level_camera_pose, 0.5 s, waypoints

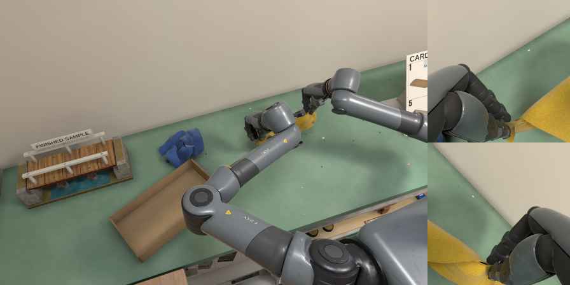R 283 897 868, 0 100 -1, -50 1 87, 0, tips 15 39 124, 24 52 125, 6 50 125, -13 48 121. L 97 899 761, 0 100 0, 50 0 -87, 0, tips 16 -38 125, 24 -52 125, 6 -51 126, -13 -48 121. Camera 1027, -5 77 63, 100 7 0
R571724467500600499450501587000t500500500i500500500m500500500r500500500 L524725440500600500550500413000t500500500i500500500m500500500r500500500

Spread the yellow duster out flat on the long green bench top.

Rt504519493i499487495m500494497 Lt503478492i499511496m500508496
